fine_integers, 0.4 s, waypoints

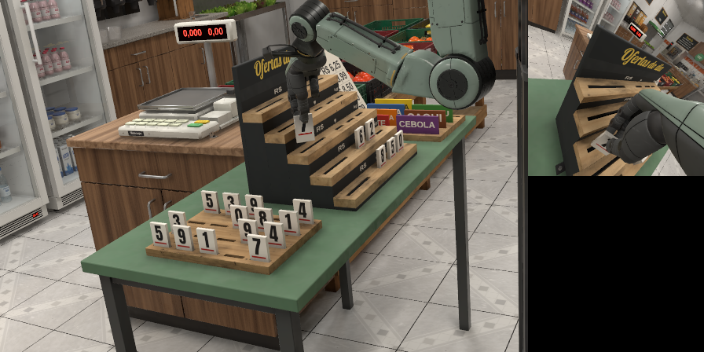R 407 -206 1001, 0 -2 -100, 38 -92 2, 3, tips 19 44 149, 31 66 150, 8 66 150, -13 52 67. Base. Camera 19 1319 1391, 30 -90 -32, -95 -27 -13
40735,-20641,100116,30646,6078,13,317,1942,4395,14864,3123,6615,15027,831,6629,14977,-1336,5188,6740,0,0,0

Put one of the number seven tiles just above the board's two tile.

37473,-34879,99549,28337,12843,252,0,2111,5655,14485,2981,5977,14810,730,5970,14693,-1335,5196,6743,-1,4,0
